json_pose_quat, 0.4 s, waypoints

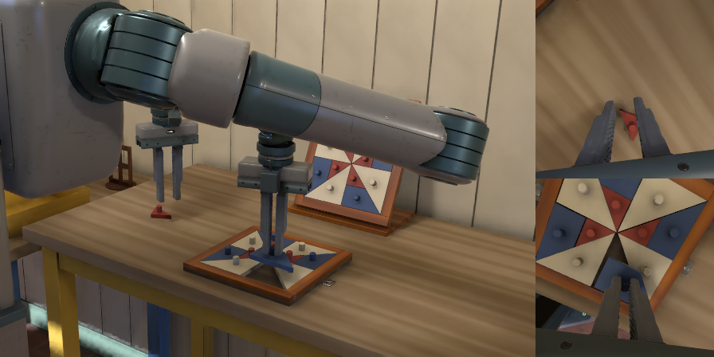R 413 -188 892, 0 0 -100, 39 -92 0, 11. L 485 167 889, 0 -1 -100, -91 42 0, 26. Base. Camera -541 -922 1423, 75 59 -31, 63 -78 3
{"right": {"position": [0.413, -0.188, 0.892], "rotation": [0.001, -0.980, -0.201, -0.001], "gripper": 0.011}, "left": {"position": [0.485, 0.167, 0.889], "rotation": [0.003, 0.540, -0.841, 0.003], "gripper": 0.026}, "base": [0.000, 0.000, 0.000]}

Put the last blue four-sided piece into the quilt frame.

{"right": {"position": [0.395, -0.183, 0.868], "rotation": [-0.001, -0.978, -0.207, 0.000], "gripper": 0.000}, "left": {"position": [0.501, 0.219, 0.870], "rotation": [0.001, 0.539, -0.842, 0.001]}}
